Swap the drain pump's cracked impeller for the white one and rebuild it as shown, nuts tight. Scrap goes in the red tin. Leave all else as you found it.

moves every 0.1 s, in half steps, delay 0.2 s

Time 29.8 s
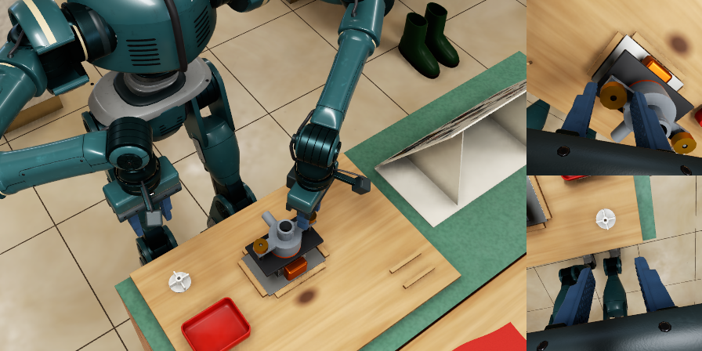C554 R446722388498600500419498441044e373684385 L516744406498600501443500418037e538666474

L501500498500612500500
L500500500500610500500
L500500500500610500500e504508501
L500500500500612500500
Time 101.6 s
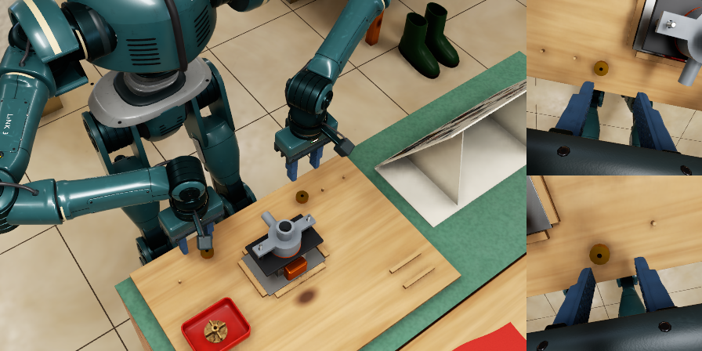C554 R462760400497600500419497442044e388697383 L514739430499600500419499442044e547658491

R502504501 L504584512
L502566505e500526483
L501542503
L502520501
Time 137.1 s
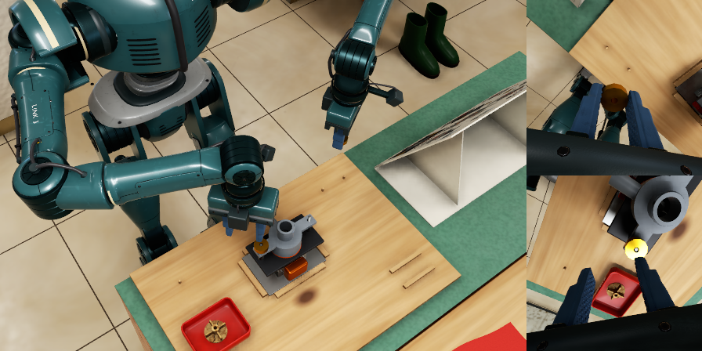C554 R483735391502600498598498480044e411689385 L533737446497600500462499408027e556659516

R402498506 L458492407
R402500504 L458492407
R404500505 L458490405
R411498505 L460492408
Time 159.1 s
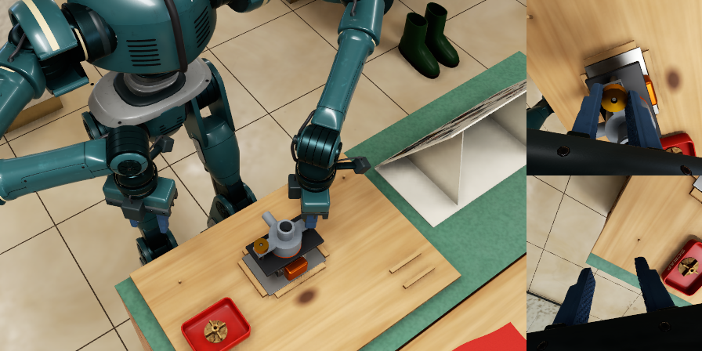C554 R442734394502600499598498480044e369690386 L517745406498600499493499400026e538666474

L500502500500612500500
L500502500500612500500
L500502500500612500500
L499502502500612500500e503508499
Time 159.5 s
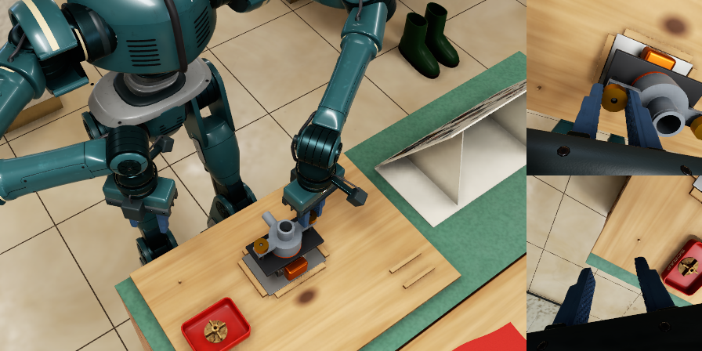C554 R442734394502600499598498480044e369690386 L516745406498600501421499439025e540670475

L499502502500614500500
L499502502500614500500
L501502503500612500500
L502502501500612500500
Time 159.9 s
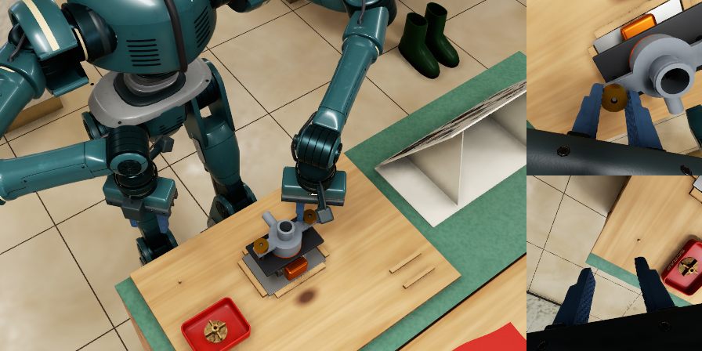C554 R442734394502600499598498480044e369690386 L516745405500600502402499518025e541672475

L502502501500612500500
L502502501500612500500
L502502501500614500500e501506498
L502502501500614500500
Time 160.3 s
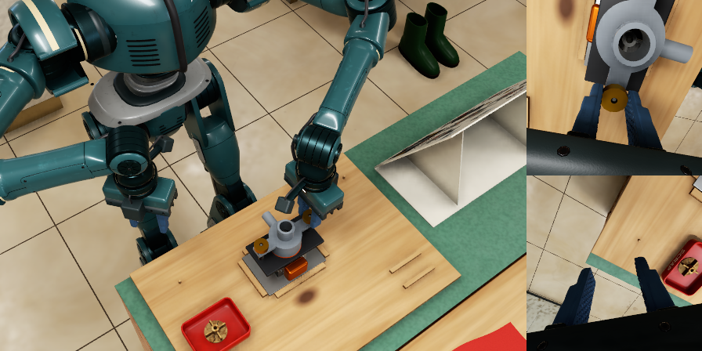C554 R442734394502600499598498480044e369690386 L515745406501600502447499585025e542675475

L502502501500612500500
L503502499500612500500
L501502498500612500500
L501502498500612500500
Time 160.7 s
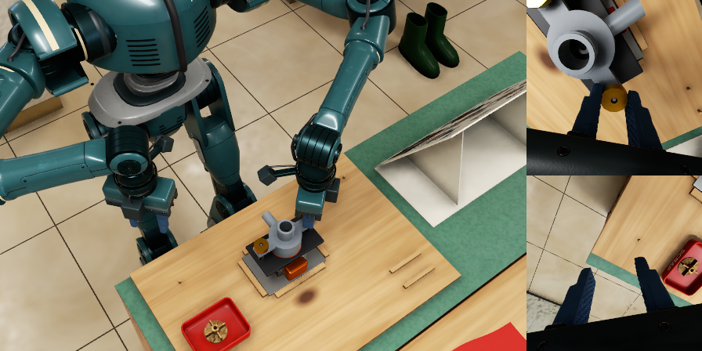C554 R442734394502600499598498480044e369690386 L515745406502600500528499596025e542677475

L501502498500612500500
L500502500500612500500e500500500
L500502500500606500500
L500502500500568500500
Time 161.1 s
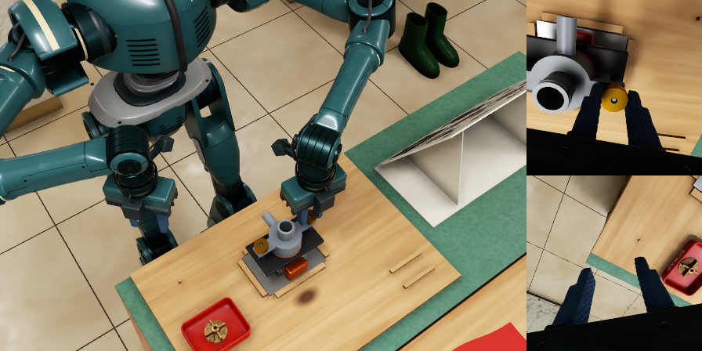C554 R442734394502600499598498480044e369690386 L515745407502600499590499544025e543680476

hold
hold
hold
L500502500500496500515
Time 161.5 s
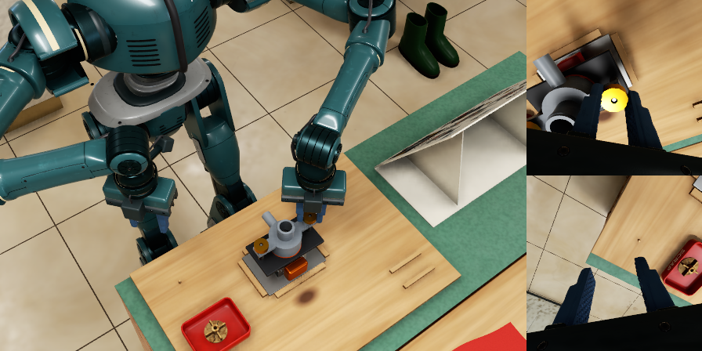C554 R442734394502600499598498480044e369690386 L516745407501600498600499494025e543679476

L500502500500486500512
L500502500500450500500
L501500498500412500500
L499498497500396500500
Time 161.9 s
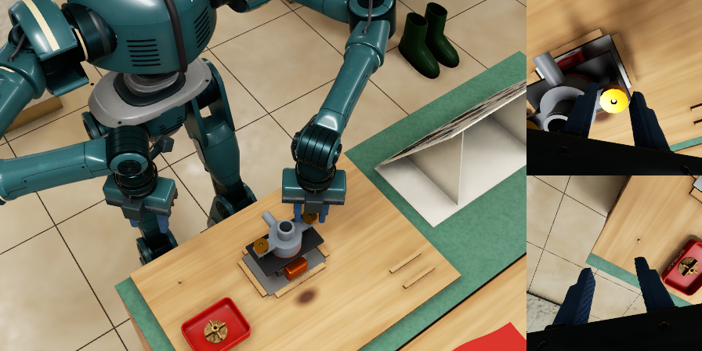C554 R442734394502600499598498480044e369690386 L516746407501600498600499503037e543680476

L500500500500394500500
L500500500500392500500
L500500500500392500500e496484499
L500500500500392500500
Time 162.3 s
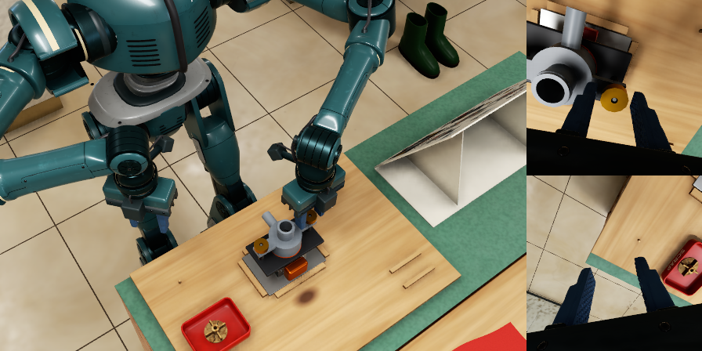C554 R442734394502600499598498480044e369690386 L515745407502600499570499571037e542679475

L498500499500394500500
L498500499500394500500
L500500500500392500500
L500500500500392500500
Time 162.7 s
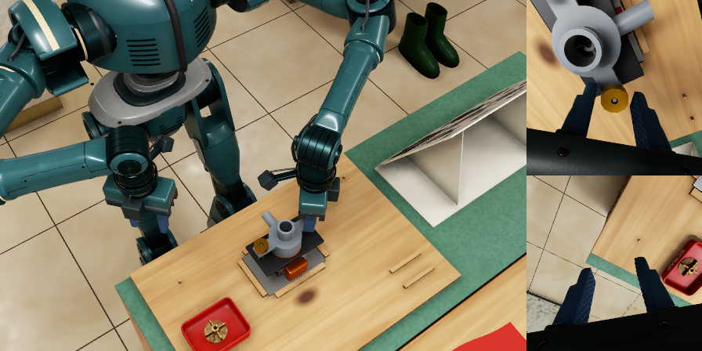C554 R442734394502600499598498480044e369690386 L515745406502600501498499600037e542676475

L500500500501394498500
L500498500501394498500
L500498500498392499500e497484501
L500500500498392499500
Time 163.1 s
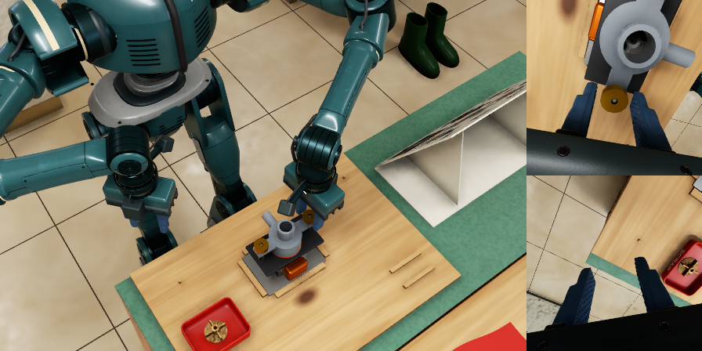C554 R442734394502600499598498480044e369690386 L515745405501600503421499561037e541675475

L500500500500394500500
L500500500500394500500
L500500500500392500500
L499500502500392500500e493482497
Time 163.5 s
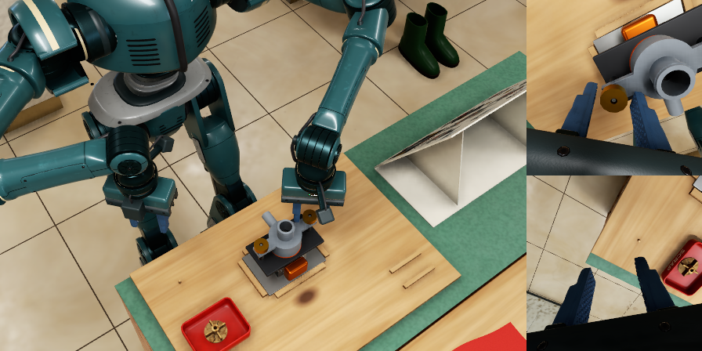C554 R442734394502600499598498480044e369690386 L516745405499600502400500496037e541672475

L500498500500392500500
L500498500500394500500
L500500500500394500500
L500500500500392500500
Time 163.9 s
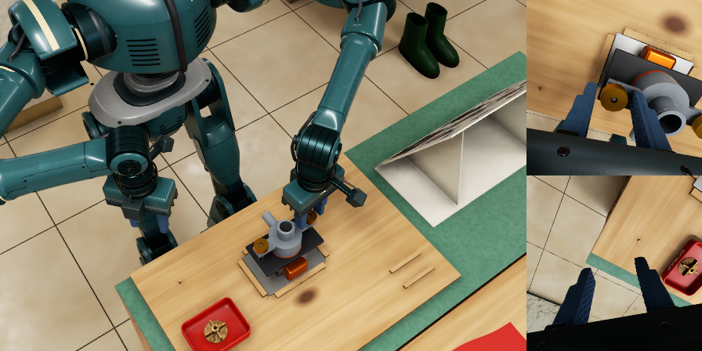C554 R442734394502600499598498480044e369690386 L516745406498600501434499425037e539669474

L500500500500392500500
L500500500500392500500
L500498500500394500500e487478495
L499500502500394500500
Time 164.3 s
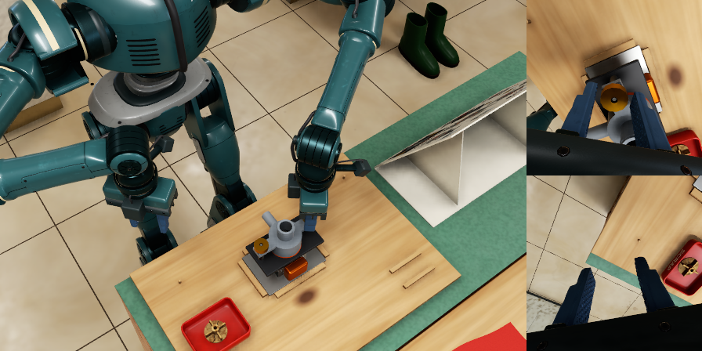C554 R442734394502600499598498480044e369690386 L516745406498600499507499400037e538666474

L500500500500400500480
L500500500500432500500
L501498498500478500500
L500500500502536501500
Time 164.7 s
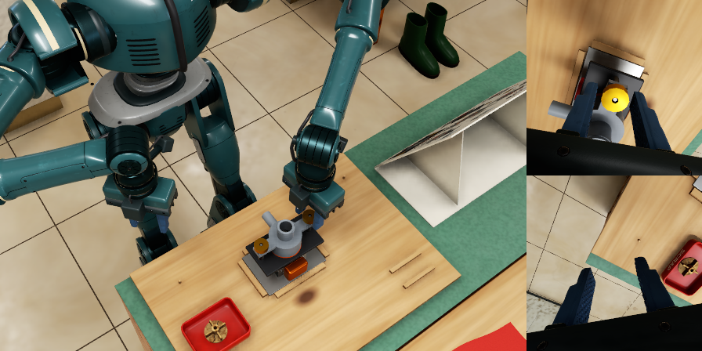C554 R442734394502600499598498480044e369690386 L516745407499600498573499431032e536662474

L500500500500584500500
L502500501500606500500
L502500501500610500500
L502500501500608500490
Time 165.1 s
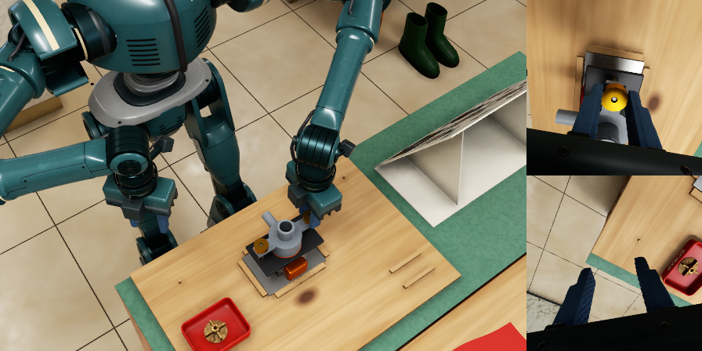C554 R442734394502600499598498480044e369690386 L516745407498600499545499410025e536663474

L503500499500608500500
L503500499500608500500
L501500498500608500500
L501500498500608500500e503510499
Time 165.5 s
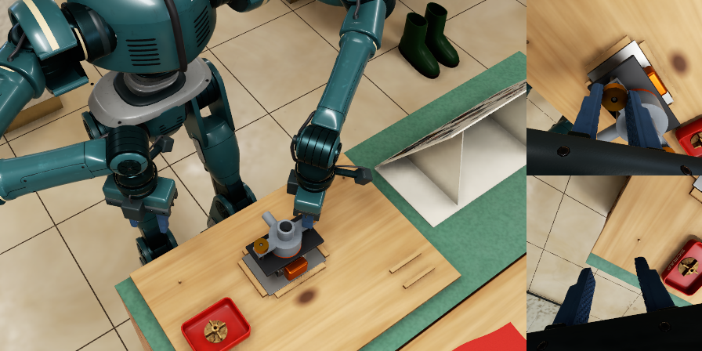C554 R442734394502600499598498480044e369690386 L516745406498600500466499406025e539667474

L501500498500610500500
L501500498500610500500
L501500498500608500500
L501500498500608500500
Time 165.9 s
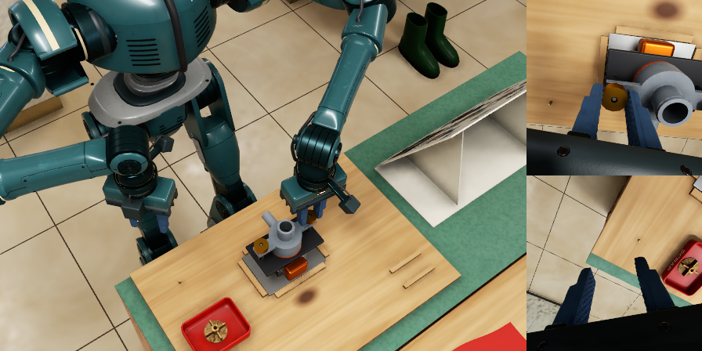C554 R442734394502600499598498480044e369690386 L516745406499600502408499460025e540670475

L501500498500608500500
L501500498500610500500
L501500498500610500500e501506498
L501500498500608500500
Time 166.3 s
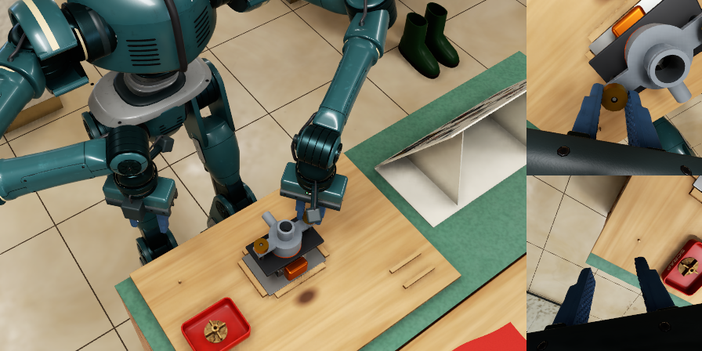C554 R442734394502600499598498480044e369690386 L516745405500600502408499538025e541674475

L500500500500608500500
L500500500500608500500
L498500499500610500500
L498500499500610500500
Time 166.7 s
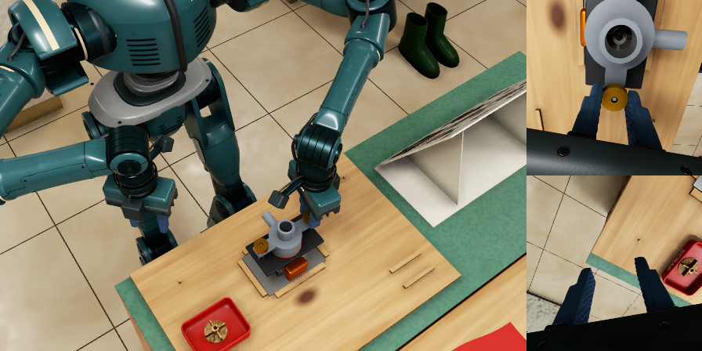C554 R442734394502600499598498480044e369690386 L515745406502600501464499593025e542676475

L498500499500610500500
R500500500 L500500500500608500500e500502500
L500500500500602500500
L500500500500564500500
